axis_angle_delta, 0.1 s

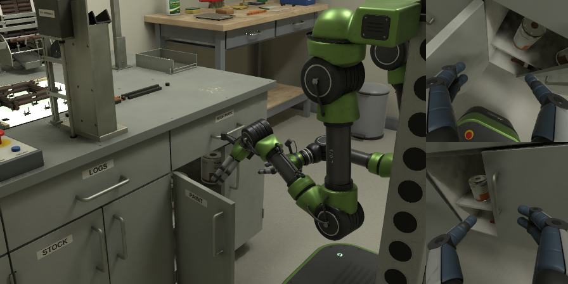R 471 -107 532, 88 32 -34, 34 -94 0, 71, tips 0 -45 145, 12 44 147, -12 44 147. L 476 152 608, 56 19 -81, 37 -93 4, 102, tips 0 59 145, 12 -62 147, -12 -59 147. Camera -420 1313 1310, 58 -72 -38, -78 -63 0

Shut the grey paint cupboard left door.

right thumb: 0.0 0.0 0.0; index: 0.0 0.0 0.0; middle: 0.0 0.0 0.0
left position: -0.6 4.2 3.0; rotation: -0.30 0.64 0.71 20.5; gripper: 9.3; thumb: 0.0 -0.6 0.0; index: 0.0 0.4 0.0; middle: 0.0 0.5 0.0
